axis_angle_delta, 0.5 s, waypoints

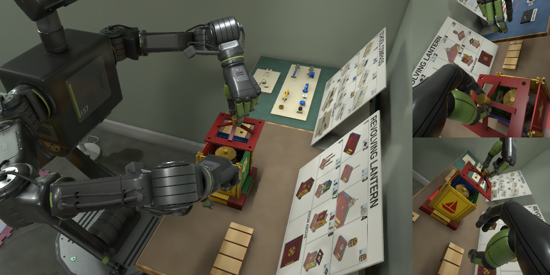R 577 -209 985, 12 20 -97, 4 98 21, 41, tips 15 19 124, 24 75 126, 7 75 125, -10 40 66, -22 39 60. L 545 22 1006, 3 -4 -100, -70 71 -5, 4, tips 16 -33 124, 16 -59 125, 6 -45 63, -10 -43 56, -22 -42 51. Base. Camera 747 -643 1540, -30 70 -65, 92 38 -2

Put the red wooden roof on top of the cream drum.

right position: 0.0 0.0 0.0; gripper: 4.1; thumb: 0.0 0.0 0.0; index: 0.0 0.0 0.0; middle: 0.0 0.0 0.0; ring: 0.0 0.0 0.0; little: 0.0 0.0 0.0
left position: -1.4 -3.0 -0.9; rotation: 0.07 0.03 1.00 0.5; gripper: 0.0; thumb: 0.1 -1.0 -0.3; index: 0.2 1.0 -0.3; middle: 0.0 0.1 0.0; ring: 0.0 0.1 0.0; little: 0.1 0.0 0.0
base: 0.0 0.0 0.0
